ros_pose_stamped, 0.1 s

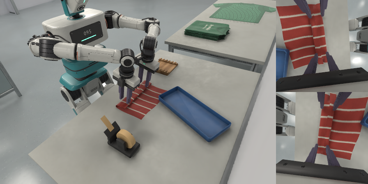R 494 -79 39, -20 -3 -98, 97 10 -20, 35. L 477 84 38, -21 -2 -98, -97 -11 21, 35. Base. Camera 1065 -519 659, -57 53 -63, 73 68 -8
right_pose: {position: {x: 0.4936, y: -0.0794, z: 0.0394}, orientation: {x: -0.666, y: -0.738, z: 0.078, w: 0.067}}
right_gripper: {position: 0.0350}
left_pose: {position: {x: 0.4771, y: 0.0845, z: 0.0381}, orientation: {x: 0.741, y: -0.663, z: -0.070, w: 0.078}}
left_gripper: {position: 0.0355}
base: {forward: 0.0000, left: 0.0000, turn_left: 0.000}

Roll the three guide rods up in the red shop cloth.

right_pose: {position: {x: 0.4926, y: -0.0791, z: 0.0386}, orientation: {x: -0.664, y: -0.737, z: 0.095, w: 0.086}}
right_gripper: {position: 0.0370}
left_pose: {position: {x: 0.4766, y: 0.0837, z: 0.0374}, orientation: {x: 0.737, y: -0.663, z: -0.085, w: 0.096}}
left_gripper: {position: 0.0375}
base: {forward: 0.0003, left: -0.0001, turn_left: 0.000}
